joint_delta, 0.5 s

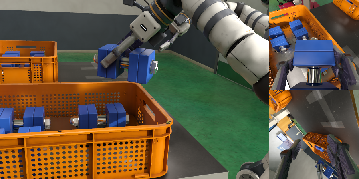R joints 143 38 78 107 97 30 145, 511 31 221, 42 74 -53, -77 -2 -64, 60. L joints -18 82 -99 118 79 84 33, 427 472 229, 70 12 -71, 22 -97 6, 69. Torso joints 330. Camera 57 1042 363, 45 -84 -30, -87 -49 5

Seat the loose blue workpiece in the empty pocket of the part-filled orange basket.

R500500500501500500500500 L485516491465378585634490
